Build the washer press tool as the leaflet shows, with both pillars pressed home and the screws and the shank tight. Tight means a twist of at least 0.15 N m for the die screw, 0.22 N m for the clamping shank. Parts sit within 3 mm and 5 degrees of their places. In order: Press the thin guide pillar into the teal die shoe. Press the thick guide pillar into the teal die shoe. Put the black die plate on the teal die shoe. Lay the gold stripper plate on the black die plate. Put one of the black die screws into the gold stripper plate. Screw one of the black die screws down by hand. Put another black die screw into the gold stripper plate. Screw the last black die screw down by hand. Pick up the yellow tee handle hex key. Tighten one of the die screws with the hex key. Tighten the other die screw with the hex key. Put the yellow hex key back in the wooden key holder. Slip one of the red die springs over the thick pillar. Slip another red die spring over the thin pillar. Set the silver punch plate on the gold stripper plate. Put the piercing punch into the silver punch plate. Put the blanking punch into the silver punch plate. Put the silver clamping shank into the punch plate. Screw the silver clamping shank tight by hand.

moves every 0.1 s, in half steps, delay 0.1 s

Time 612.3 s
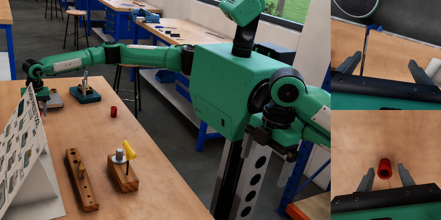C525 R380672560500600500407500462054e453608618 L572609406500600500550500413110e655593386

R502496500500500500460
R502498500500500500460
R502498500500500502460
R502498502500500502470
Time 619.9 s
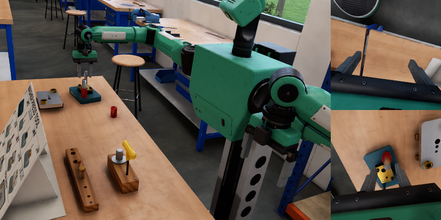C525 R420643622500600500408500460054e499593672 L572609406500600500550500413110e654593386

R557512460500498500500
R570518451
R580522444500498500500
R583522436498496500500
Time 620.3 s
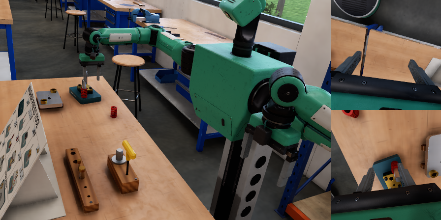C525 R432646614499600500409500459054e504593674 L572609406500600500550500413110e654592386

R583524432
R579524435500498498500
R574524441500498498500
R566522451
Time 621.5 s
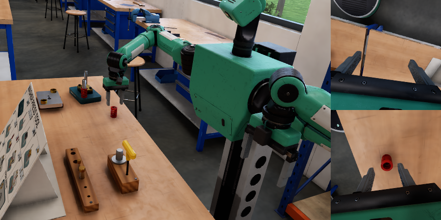C525 R461663591500600500410500456054e502593673 L572609406500600500550500413110e654592386

hold
hold
R500506502
R496516500
R498528500
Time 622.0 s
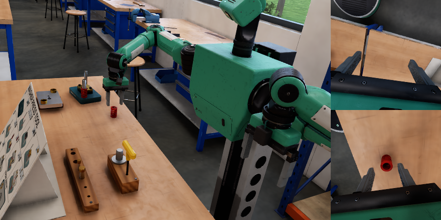C525 R461664591500600500410500456054e502593673 L572609406500600500550500413110e654592386

R500534500
R502528500
R502518500
hold
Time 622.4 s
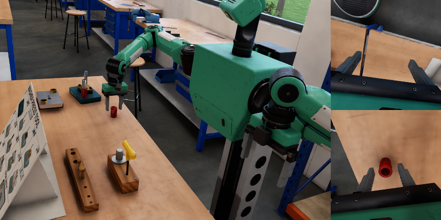C525 R460671591500600500410500456054e500593672 L572609406500600500550500413110e654592386

hold
R500498500500500500460
R500498500500500500460
R502498502500500500460
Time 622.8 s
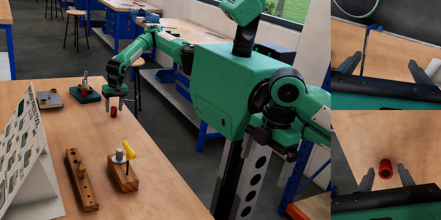C525 R460671591500600500410500456031e500594672 L572609406500600500550500413110e654592386

R502500502500500500470
R502496500
R502482500
R500466500
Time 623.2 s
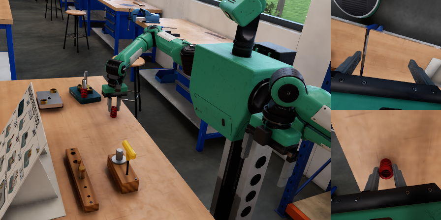C525 R460670591500600500410500456030e500593672 L572609406500600500550500413110e654592386

R502464500
R502468500e504506504
R500480500
hold
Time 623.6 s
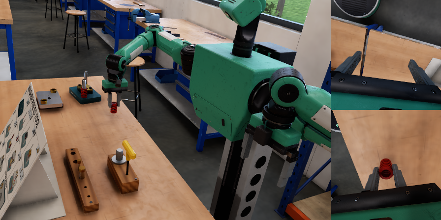C525 R460663591500600500410500456030e501594673 L573609406500600500550500413110e654593386

hold
hold
R500490506
R495480514
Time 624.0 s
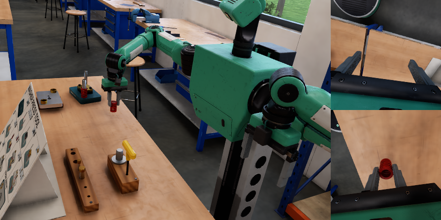C525 R460663591500600500410500456030e502594673 L572609406500600500550500413110e654593386

R484468527
R473460544
R462456559
R453456571e529502514
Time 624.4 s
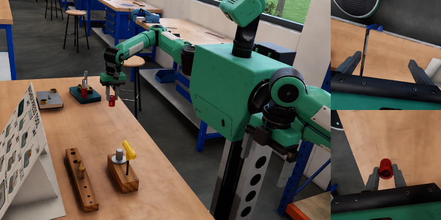C525 R454655600500600500410500456030e507592675 L572609406500600500550500413110e654593386

R446458578500502500500
R442462580
R440466586502502502500
R442464586502502502500
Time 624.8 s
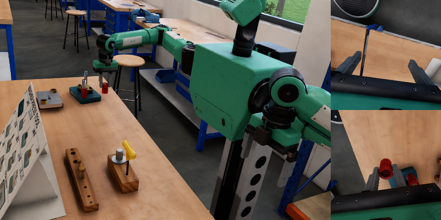C525 R440647618500600499410500457030e512592677 L572609406500600500550500413110e655592386

R446464588
R448462589502502500500e496506500
R446462586e486508495
R442464582e476504492
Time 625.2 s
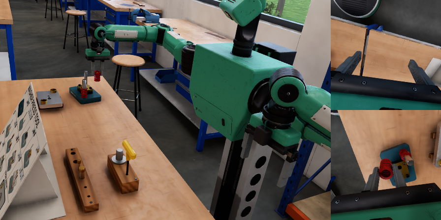C525 R428639637500600500409500458030e511593677 L572609406500600500550500413110e654592386

R442466580502502502500e473502490
R446468578e469502488
R455478569
R464490554
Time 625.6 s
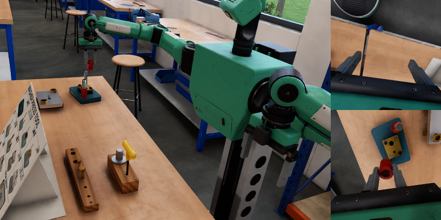C525 R417633652500600500409500459030e505593675 L572609406500600500550500413110e655592386

R476506534502502500500
R487516517
R496520506
R500516500
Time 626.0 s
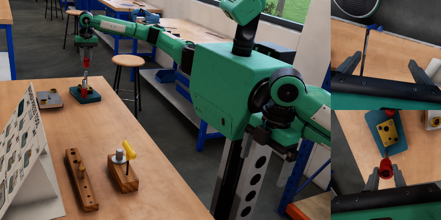C525 R412636659500600500408500460030e503593673 L572609406500600500550500413110e655592386

R502508498
hold
hold
hold
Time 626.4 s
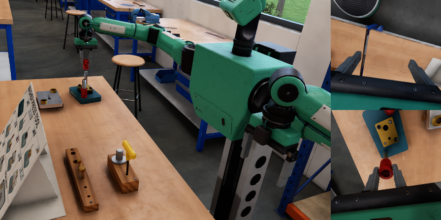C525 R412637659500600500408500460030e503593674 L572609406500600500550500413110e655592386

R504498494
R505500490
R505502492
R504502494
hold
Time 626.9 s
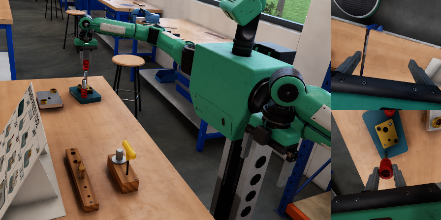C525 R412638657500600500408500460030e503593674 L572609406500600500550500413110e655592386

hold
hold
R502502500
R500508502
R500514500
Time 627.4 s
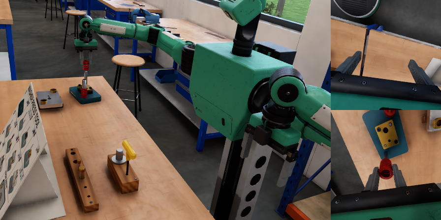C525 R412640657500600500408500460030e503593674 L572609406500600500550500413110e655592386

R502522498
R502536498
R502548500
R502554498
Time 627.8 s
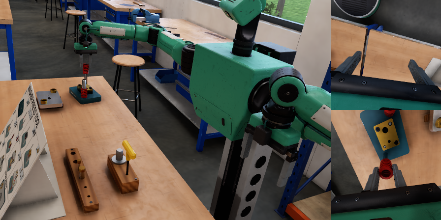C525 R412646657500600500408501460030e503593674 L572609406500600500550500413110e655592386

R500556498
R498556498
R500552498
R502536498
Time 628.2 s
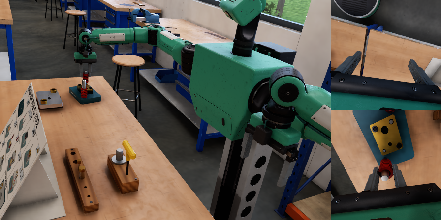C525 R412661657500600500408501460030e502593673 L572609406500600500550500413110e655592386

R502520498
R502508498
hold
hold
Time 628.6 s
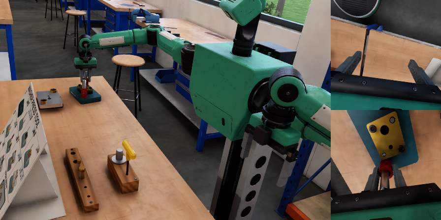C525 R412664657500600500408500460030e502593673 L572609406500600500550500413110e655592386

hold
R502496498500500500514
R502496498500500500512
hold
hold
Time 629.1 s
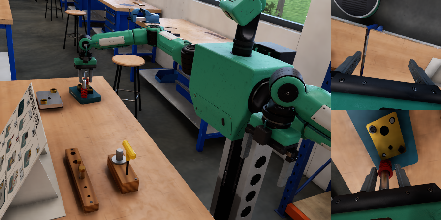C525 R412664657500600500408501460042e502593673 L572609406500600500550500413110e655592386

R502492500
R504480500
R504462500
R504446500
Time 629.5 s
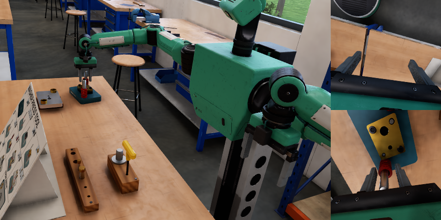C525 R412660657500600500408500460042e503593673 L572609406500600500550500413110e655592386

R504436500e506506502
R504436500
R500434498
R495430492
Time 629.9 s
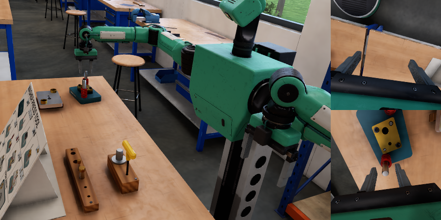C525 R412646656500600500408500460042e503593674 L572608406500600500550500413110e654593386

R486442475500500500540
R473462452500498500540
R459486431500498500540
R448510414500500500532
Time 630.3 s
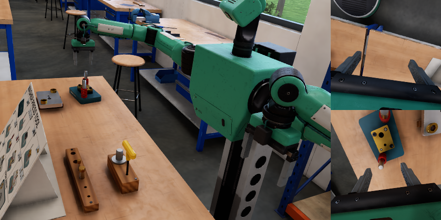C525 R407637649500600500409500459084e495594669 L573609406500600500550500413110e654593386

R445528406
R445534404e431508451
R445534406500498500500e430506447
R445534406e432508439
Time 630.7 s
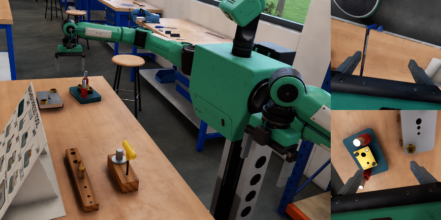C525 R395644628501600500409501459110e480596658 L572608406500600500550500413110e655592386

R446534410
R448538418500498502500
R454540437
R469542460
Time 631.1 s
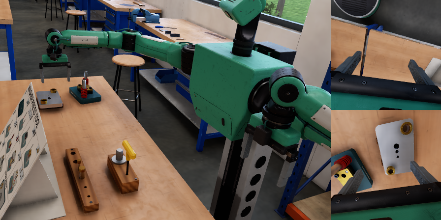C525 R381654608501600500409501458110e467600645 L572609406500600500550500413110e655592386

R485538479
R496530494
R502518500
hold
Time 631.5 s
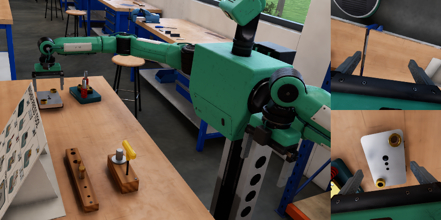C525 R379660606500600500409500458110e465602642 L572609406500600500550500413110e655592386

hold
hold
R500506502
R500518504
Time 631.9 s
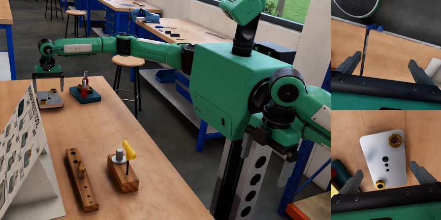C525 R379662606500600500409500458110e465602641 L572609406500600500550500413110e655592386

R498528504
R498534504
R500534504
R502532504
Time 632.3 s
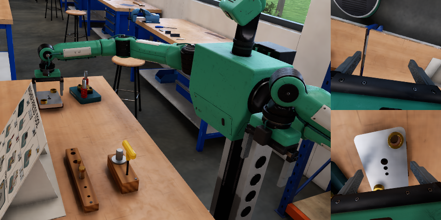C525 R378669606500600500409500458110e464604640 L572609406500600500550500413110e655592386

R502526502
R502518500
R502508500
hold
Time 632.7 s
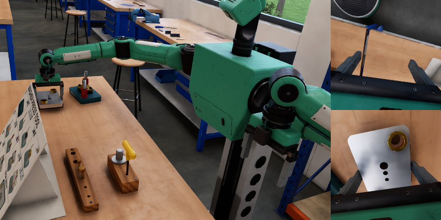C525 R378674606500600500409500458110e464606640 L572609406500600500550500413110e655592386

hold
R502496500500500500460
R502498500500500500460
R502498500500500500460
R502498500500500500490
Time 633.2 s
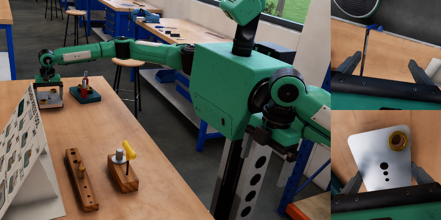C525 R378674606500600500409500458104e464606640 L572609406500600500550500413110e655592386

R502494500500500500490
R502488500500500500490
R502476500
R504460500
R506456500
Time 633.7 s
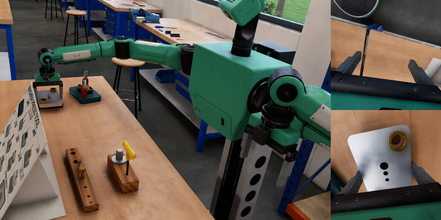C525 R378670607501600500409501458104e464605641 L572609406500600500550500413110e655592386

R504460500
R502472498
hold
hold
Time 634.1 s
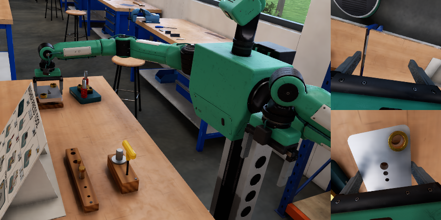C525 R378666607500600500409500458104e465604641 L572609406500600500550500413110e655592386

hold
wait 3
R504488498
hold
hold
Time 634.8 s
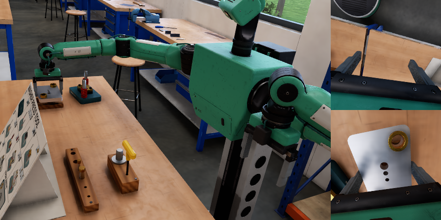C525 R378666607500600500409500458104e465604641 L572609406500600500550500413110e655592386

hold
R506482500
R508470505500498502500
R519454513
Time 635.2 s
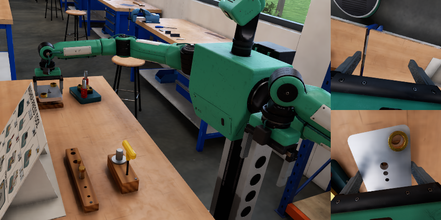C525 R379663607500600500410500457104e465603642 L572609406500600500550500413110e655592386

R532444526500496500500
R543440539500494500500
R551442548500494500500
R558444554500492500500
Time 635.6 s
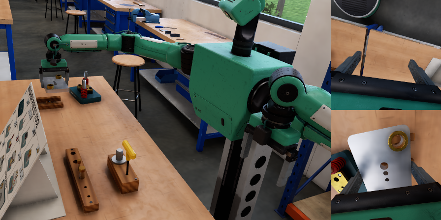C525 R387653615500600500411500454104e473599652 L572609406500600500550500413110e655592386

R564446555498492500500
R566452555498492498500
R566458557500492498500
R564462555500492500500
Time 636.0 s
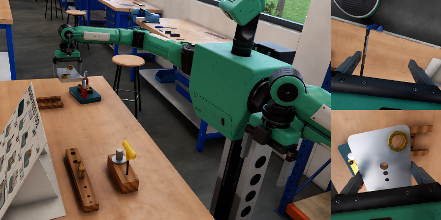C525 R400644627500600500415500448104e486595663 L572608406500600500550500413110e655592386

R562464555500492500500
R559472550500492500500e556496534
R553484544500494500500e550500530
R538506531500496498500
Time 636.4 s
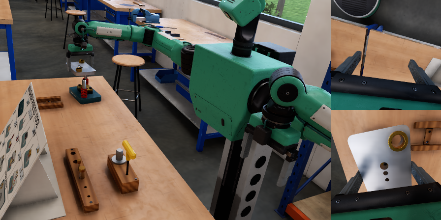C525 R412640639500600499418499443104e499594672 L572609406500600500550500414110e654593386

R521522516
R510522505
R506512498
R506500496
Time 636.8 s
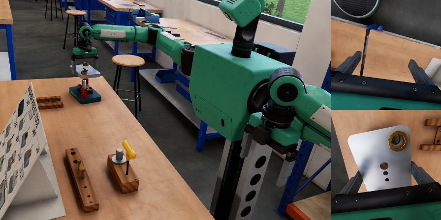C525 R415646641501600499418500443104e502593673 L572608406500600500550500413110e654593386

hold
hold
hold
R500496502
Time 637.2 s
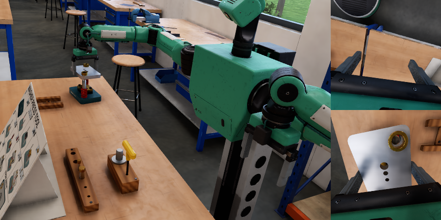C525 R415646641501600499418500443104e502593673 L572609406500600500550500413110e654593386

R498498504
hold
hold
R504492498502498502500
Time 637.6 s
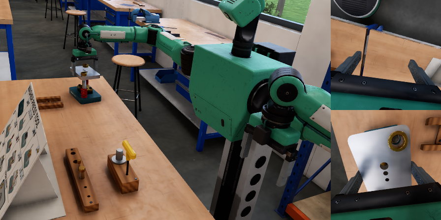C525 R414647641501600499418500443104e502593673 L572608406500600500550500413110e654593386

hold
R504492500500500500500
R504490500
hold
